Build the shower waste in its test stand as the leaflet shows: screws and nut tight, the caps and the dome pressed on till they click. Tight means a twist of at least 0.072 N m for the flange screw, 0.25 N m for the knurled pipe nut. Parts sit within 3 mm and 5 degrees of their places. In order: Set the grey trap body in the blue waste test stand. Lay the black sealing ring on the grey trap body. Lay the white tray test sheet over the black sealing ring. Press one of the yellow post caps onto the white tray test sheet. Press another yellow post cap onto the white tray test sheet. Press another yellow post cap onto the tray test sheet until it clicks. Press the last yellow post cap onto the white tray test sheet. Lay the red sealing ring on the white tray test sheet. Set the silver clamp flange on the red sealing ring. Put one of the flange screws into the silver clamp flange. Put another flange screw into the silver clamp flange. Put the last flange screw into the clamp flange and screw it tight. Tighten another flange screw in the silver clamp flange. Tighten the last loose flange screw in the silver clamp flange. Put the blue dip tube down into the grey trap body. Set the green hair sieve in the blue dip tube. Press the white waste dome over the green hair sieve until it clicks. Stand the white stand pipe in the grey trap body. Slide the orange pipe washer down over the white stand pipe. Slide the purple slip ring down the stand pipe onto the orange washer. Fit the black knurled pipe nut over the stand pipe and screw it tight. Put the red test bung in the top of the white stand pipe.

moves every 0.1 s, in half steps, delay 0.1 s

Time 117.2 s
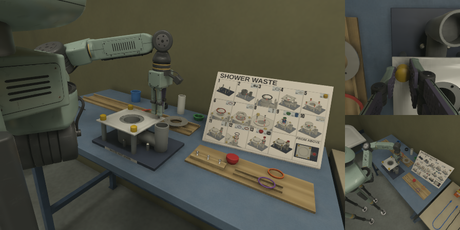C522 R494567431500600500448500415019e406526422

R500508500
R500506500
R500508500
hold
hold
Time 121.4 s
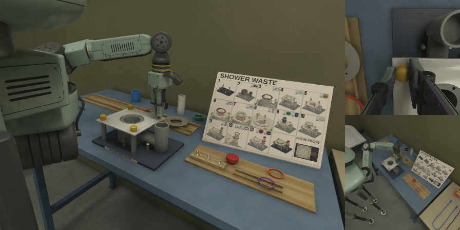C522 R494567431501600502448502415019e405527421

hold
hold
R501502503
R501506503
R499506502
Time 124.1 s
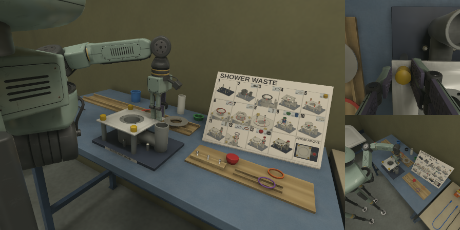C522 R494571431502600502448503414030e405528422

hold
hold
R502494501
R502476501
R499454504
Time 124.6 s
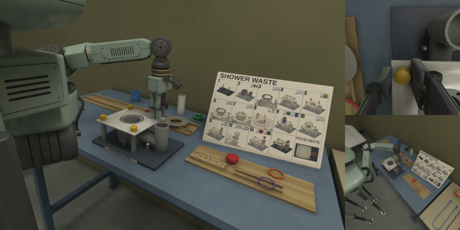C522 R494570431502600502448502414031e405528422

R496446511500500500540
R490462543500500500540
R484488573500500500540
R477514596497500501540
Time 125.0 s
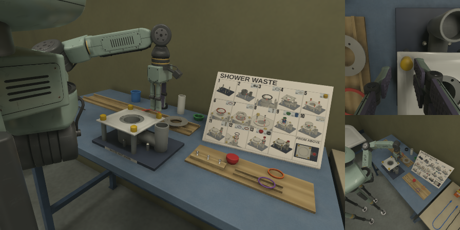C522 R493562437502600502448503414039e405525421

R474530603499500502540e500498500
R473538607499500502540e501494498
R473540607502500501540
R474546605502500501540
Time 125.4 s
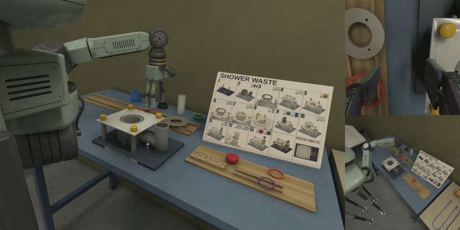C522 R488566455501600500448501414069e406525421

R477550602502500501540
R475556599501500503533
R477564594
R484568575
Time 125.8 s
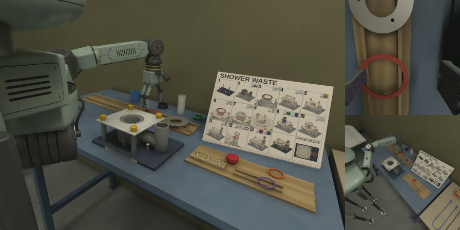C522 R482578478500600499448499415109e412533426

R487570557502500501500
R494556532
R497538514
R501518503
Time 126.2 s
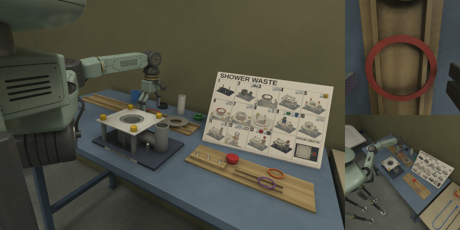C522 R480590488500600499448499415120e414538428

hold
hold
hold
R500504500
R498508499
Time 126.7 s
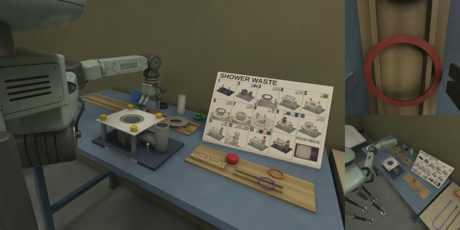C522 R480592489500600500448500415120e414540428

R498512499
R500510500
R500506500
hold
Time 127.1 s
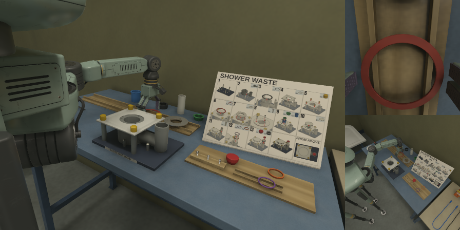C522 R480594489500600500448500414120e413540428

R500502500500500500460
R500500500500500500460
R500500500500500500460
R500500500500500500460
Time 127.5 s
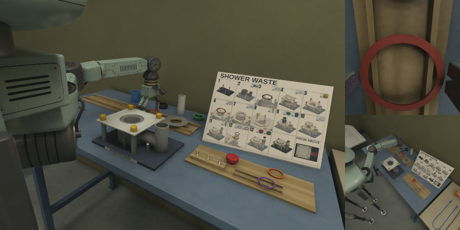C522 R480594489500600500448500415114e413541428

R500500500500500500490
R500500500500500500490
R500500500500500500490
hold
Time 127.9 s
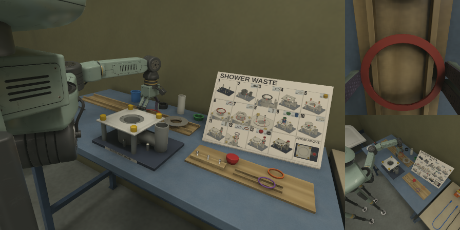C522 R480594489500600500448500415110e413541428

hold
hold
R500486500
R501466498
R498434487
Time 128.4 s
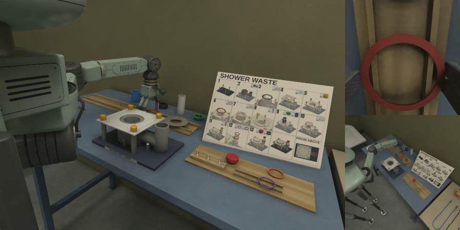C522 R480593489500600500448500414109e413540428

R495410471
R490402440
R485410411
R481432386
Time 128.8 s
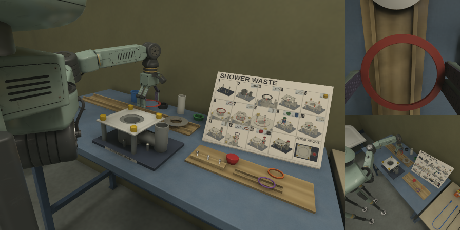C522 R478575480500600501448501415109e407529423

R480450375
R477468366
R478480364
R477492366
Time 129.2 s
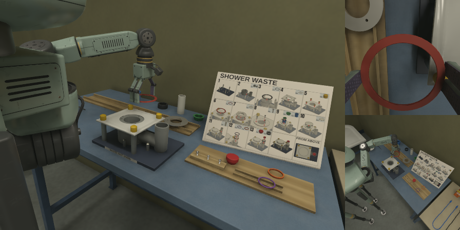C522 R475565457500600502448502415109e396524416

R478504370
R479522392
R485536419
R490538453
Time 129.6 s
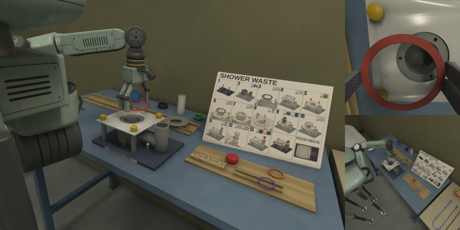C522 R470566431500600502448501415109e385523407

R496532480
R499520496
hold
hold
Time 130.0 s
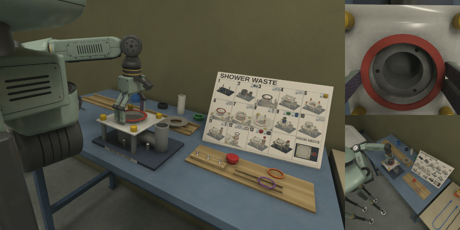C522 R469572425500600500448500415109e382526406

hold
R500504500
R500510500
R500512500502500501500
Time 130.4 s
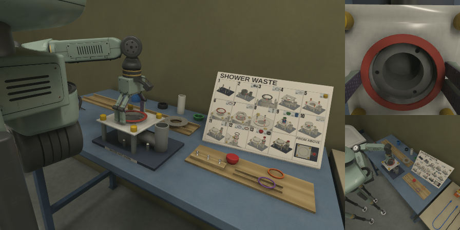C522 R469573425500600500448500415109e382527406

R500512500
hold
hold
hold
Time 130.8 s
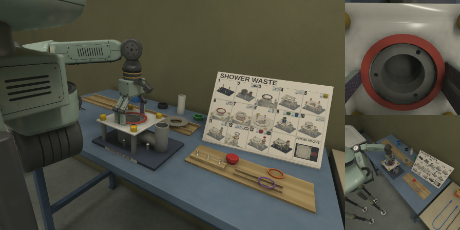C522 R469574425500600500448500415109e382527406

R500502500503500499514
hold
hold
R500500500500500500500
R500500500
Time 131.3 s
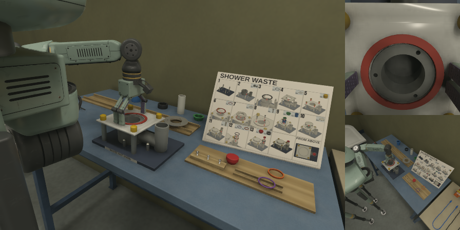C522 R469575425500600501448501415120e382527406

hold
hold
hold
R500486500
R504472506
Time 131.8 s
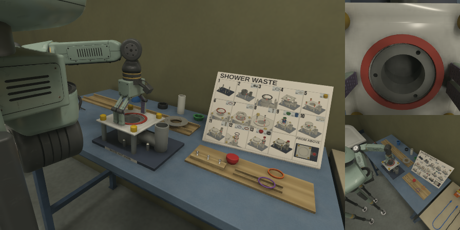C522 R469575425500600501448501415120e382528406

R524462523
R546464545
R570474568
R586484583
